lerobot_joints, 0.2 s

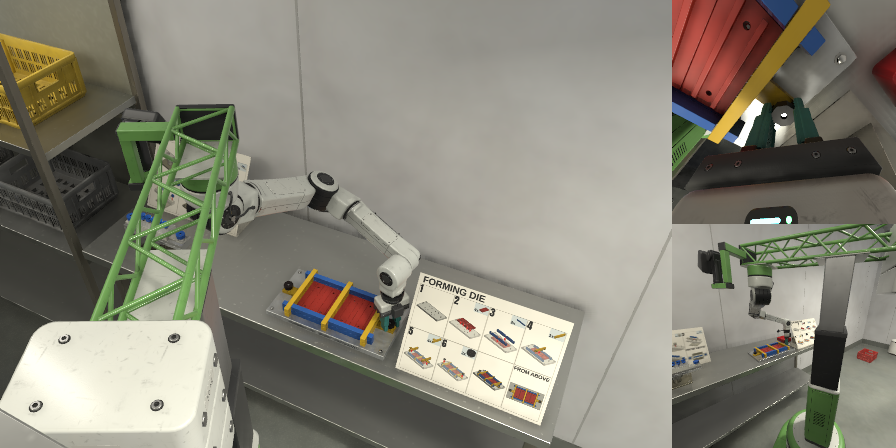R joints 41 71 108 85 -71 -71 24, 344 -463 45, 0 0 -100, 42 -91 0, 29. Torso joints 602. Base. Camera -844 -316 1475, 76 1 -65, 0 -100 -1
{"j1.pos": 40.7, "j2.pos": 70.6, "j3.pos": 108.3, "j4.pos": 84.6, "j5.pos": -71.3, "j6.pos": -71.0, "j7.pos": 23.6, "grip.pos": 31, "t1.pos": 601.6, "forward.pos": 0.0, "left.pos": 0.0, "turn_left.pos": 0.0}

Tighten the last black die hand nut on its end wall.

{"j1.pos": 41.6, "j2.pos": 72.8, "j3.pos": 110.6, "j4.pos": 84.6, "j5.pos": -73.6, "j6.pos": -68.7, "j7.pos": 49.8, "grip.pos": 0, "t1.pos": 600.7, "forward.pos": 0.0, "left.pos": 0.0, "turn_left.pos": 0.0}
